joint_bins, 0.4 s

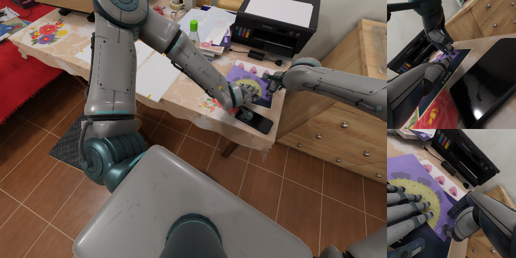R joints 122 17 43 87 -80 -41 73, 643 -28 775, 0 1 -100, 98 20 0, 23, tips 15 29 122, 21 67 123, 3 67 123, -12 67 120, -27 69 108. L joints 126 29 40 122 -124 -52 121, 526 46 740, 16 -3 -99, -97 20 -16, 27, tips 55 -104 74, 27 -141 91, 4 -150 97, -17 -141 93, -40 -120 81. Torso joints 632. Camera 99 33 1266, 35 23 -91, 55 -84 0

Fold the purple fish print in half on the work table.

127 128 128 127 129 128 127 68 128 128 128 128 128 128 128 128 128 128 128 128 128 128 128 114 128 126 123 112 126 136 72 128 128 128 128 128 128 128 128 128 128 128 128 128 128 128 128
